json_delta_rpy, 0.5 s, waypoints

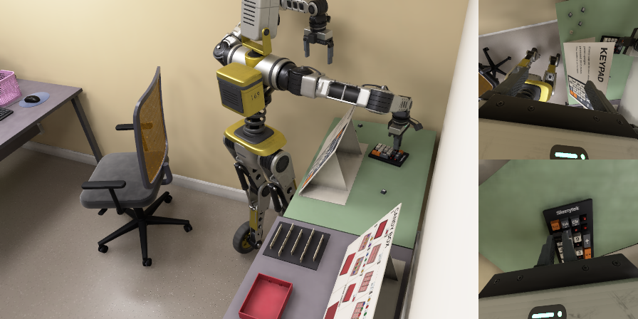R 378 -465 52, 0 0 -100, -99 -14 0, 15. L 260 -131 422, 0 0 -100, 0 -100 0, 110. Base. Camera -1010 -1199 1197, 47 64 -61, 74 -66 -12

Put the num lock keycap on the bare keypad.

{"right": {"position": {"x": 0.1, "y": 0.3, "z": -10.9}, "rotation": {"roll": 0.0, "pitch": 0.0, "yaw": -0.4}, "grip": 0.27}, "left": {"position": {"x": -0.1, "y": -0.2, "z": -0.1}}, "base": {"forward": 0.1, "left": 0.0, "turn_left": 0.0}}
